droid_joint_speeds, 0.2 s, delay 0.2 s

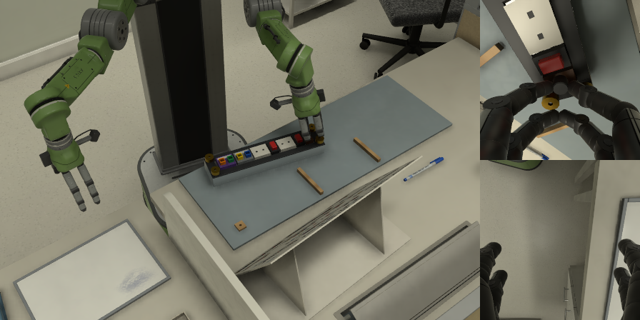R joints 35 -28 95 31 138 122 88, 407 -428 92, 0 0 -100, 97 25 0, 126, tips 18 -74 147, 18 74 147, -18 74 147, -18 -74 147. L joints -9 -32 74 64 31 -128 28, 456 203 78, 10 24 -97, -92 39 0, 14, tips 19 15 146, 18 -15 146, -18 -7 144, -18 6 144. Torso joints 678. Base. Camera 1370 -361 1129, -63 24 -74, 37 93 -2

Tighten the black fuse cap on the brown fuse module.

[0.00, 0.00, -0.05, 0.01, 0.03, -0.05, 0.03, 0.00, 0.000, 0.000, 0.000, 0.000, 0.000, 0.000, 0.000, 0.000, 0.000, 0.000, 0.000, 0.000, 0.01, 0.35, 0.10, -0.64, 0.41, -0.62, 2.47, 0.87, -0.002, -0.001, 0.003, 0.000, -0.006, 0.004, 0.000, -0.017, 0.009, 0.000, 0.015, 0.008, 0.017, 0.000, 0.000, 0.00]
